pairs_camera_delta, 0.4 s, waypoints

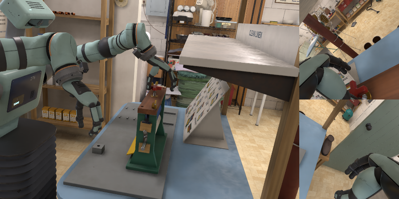R -151 67 629, -8 95 31, 77 25 -58, 37, tips 13 15 104, 18 64 105, 4 64 105. L 40 -42 919, -7 95 30, -99 -3 -14, 69, tips 12 1 104, 18 -80 106, 4 -80 105. Base. Camera 504, 8 -95 -30

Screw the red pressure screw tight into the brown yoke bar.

R: position x=+0 y=+0 z=+0 thumb thumb_x=-1 thumb_y=+0 thumb_z=+0 index index_x=+0 index_y=+0 index_z=+0 middle middle_x=+0 middle_y=+1 middle_z=+0 | L: position x=+9 y=-7 z=+26 rotation rx=+0.5 ry=-1.0 rz=+0.1 grip=+1 thumb thumb_x=-2 thumb_y=+0 thumb_z=+0 index index_x=+0 index_y=+0 index_z=+0 middle middle_x=+0 middle_y=+0 middle_z=+0
